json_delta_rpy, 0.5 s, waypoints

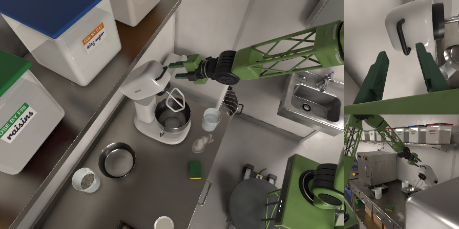R 842 -73 528, 85 -1 -53, -53 1 -85, 46. Base. Camera 617 447 1205, 19 -44 -88, -90 -43 2

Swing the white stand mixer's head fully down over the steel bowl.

{"arm": {"position": {"x": 61.2, "y": -2.0, "z": -39.7}, "rotation": {"roll": 0.0, "pitch": 0.1, "yaw": 0.0}, "grip": 0.38}, "base": {"forward": 0.0, "left": 0.2, "turn_left": 0.0}}
